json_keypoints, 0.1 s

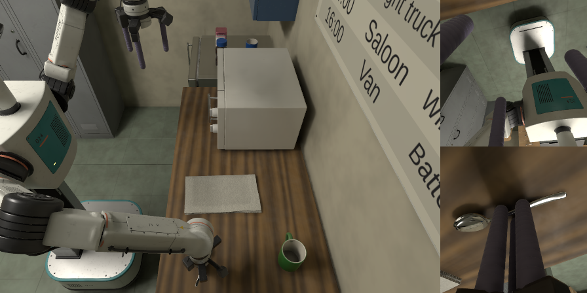R 669 -370 872, 0 0 -100, 17 -99 0, 12. L 501 111 1387, 0 0 -100, 0 -100 0, 116. Camera 725 -676 1842, 1 66 -75, 100 -1 0
{"right": {"points": [668.9, -370.1, 992.1, 666.0, -354.4, 872.0, 671.6, -386.2, 872.1]}, "left": {"points": [501.3, 111.0, 1506.7, 501.4, 43.1, 1386.7, 501.2, 179.1, 1386.8]}}

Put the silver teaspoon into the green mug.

{"right": {"points": [671.2, -368.6, 1004.5, 669.4, -357.4, 884.3, 674.5, -384.1, 884.8]}, "left": {"points": [501.7, 111.2, 1506.6, 501.8, 43.3, 1386.6, 501.6, 179.3, 1386.6]}}
